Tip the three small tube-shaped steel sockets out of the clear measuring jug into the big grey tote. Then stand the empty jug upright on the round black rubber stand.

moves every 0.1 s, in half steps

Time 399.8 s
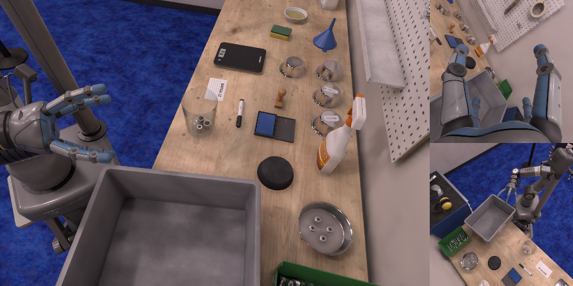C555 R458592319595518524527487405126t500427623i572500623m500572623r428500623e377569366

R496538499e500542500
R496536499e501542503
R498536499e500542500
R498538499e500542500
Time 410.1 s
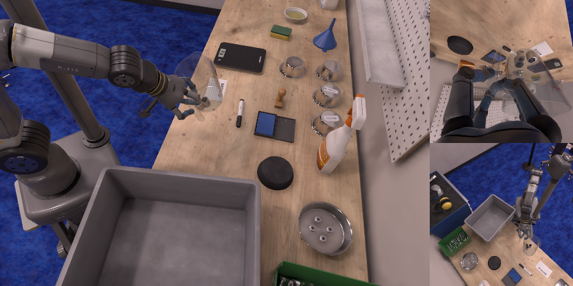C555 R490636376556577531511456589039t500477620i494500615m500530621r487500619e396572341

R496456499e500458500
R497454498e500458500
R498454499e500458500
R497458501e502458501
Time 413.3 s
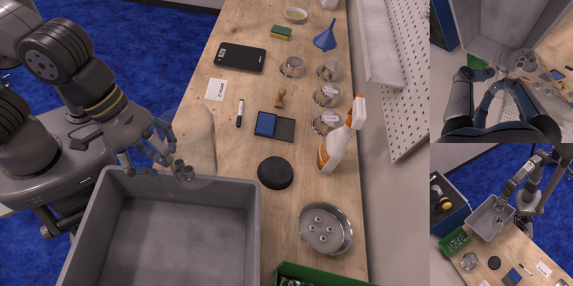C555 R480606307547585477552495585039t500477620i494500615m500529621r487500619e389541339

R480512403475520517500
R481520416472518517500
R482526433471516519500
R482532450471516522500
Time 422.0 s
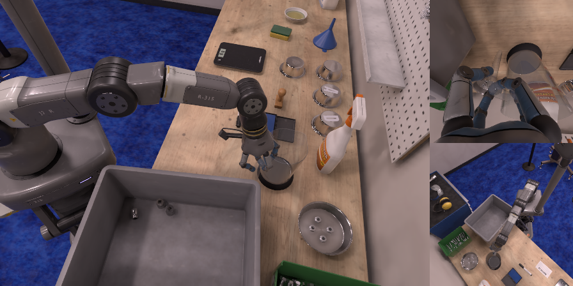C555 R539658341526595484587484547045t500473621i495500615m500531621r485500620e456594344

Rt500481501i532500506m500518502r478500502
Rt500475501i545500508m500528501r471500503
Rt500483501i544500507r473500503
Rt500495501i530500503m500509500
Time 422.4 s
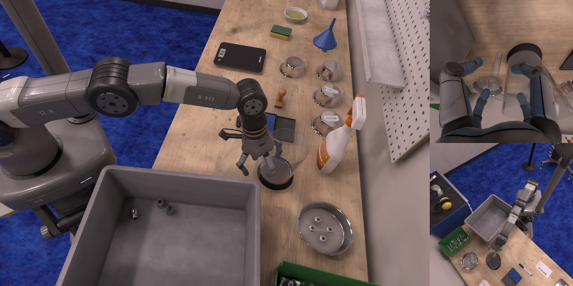C555 R539658341526595484587484547090t500451623i535500623m500555623r459500623e456594344

Ri516500500m500496500r492500500
Rm500490501
hold
hold
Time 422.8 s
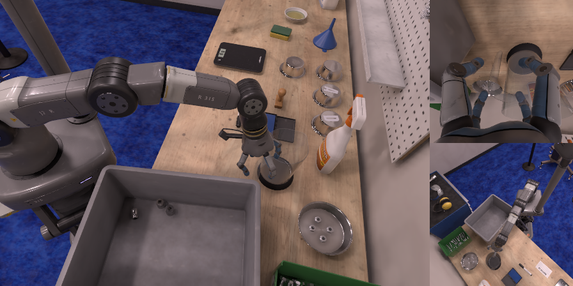C555 R539658341526595484587484547081t500454624i546500623m500548623r454500623e456594344

Ri501500500m500498500
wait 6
R496496499
R494490501
R492480502
R487466506
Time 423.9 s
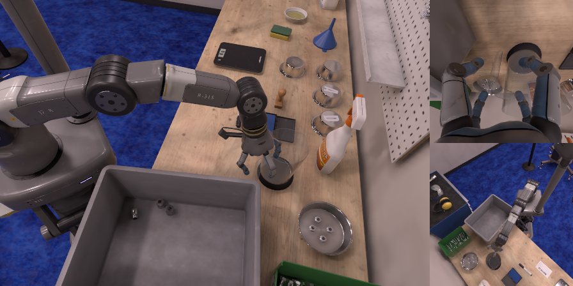C555 R539657341526595484587484547079t500454624i546500623m500546623r454500623e455592344

R483454508
R473442511502500494500
R463434512502500487500
R448428514502500479500
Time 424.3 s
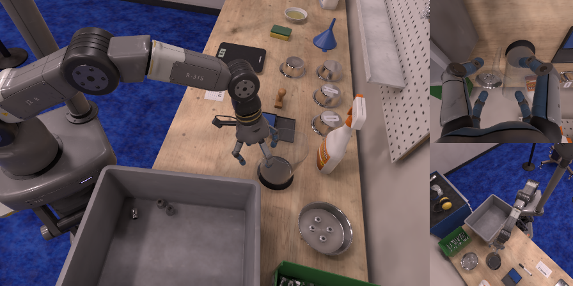C555 R534645343531594485586479547079t500454624i546500623m500546623r454500623e449576345

R440426515502500475500
R446442513502500479500
R464466507500500488500
R483484503501500496500
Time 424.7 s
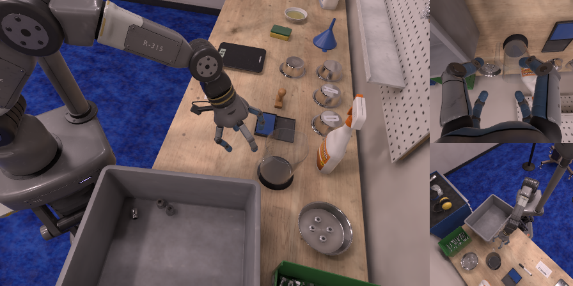C555 R524633345545588486582466547079t500454624i546500623m500546623r454500623e435559345

hold
hold
hold
hold
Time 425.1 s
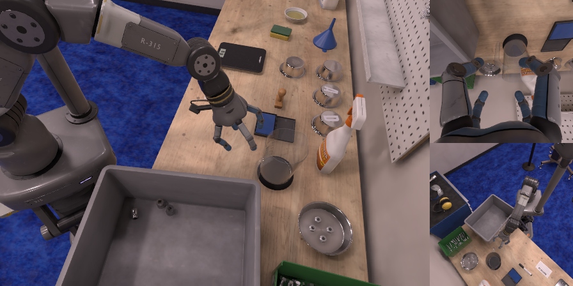C555 R524633345546588486581465547079t500454624i546500623m500546623r454500623e434558345

hold
hold
R497496501
hold
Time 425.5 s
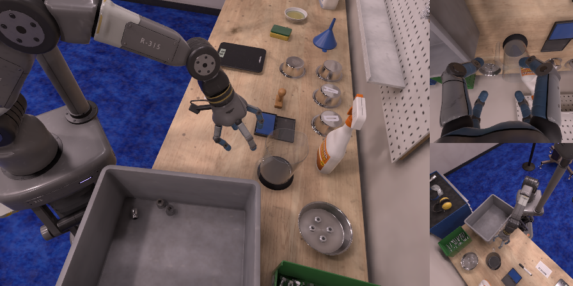C555 R524633345545588486581465547079t500454624i546500623m500546623r454500623e434558345

hold
hold
hold
hold
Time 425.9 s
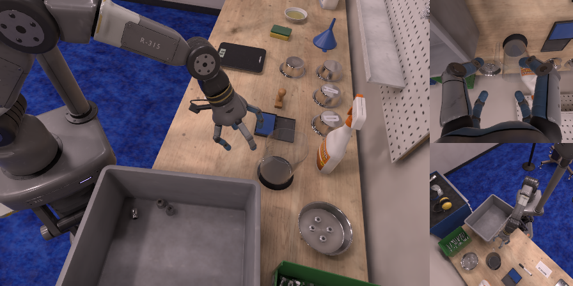C555 R524632345545588486581465547079t500454624i546500623m500546623r454500623e434558345

done
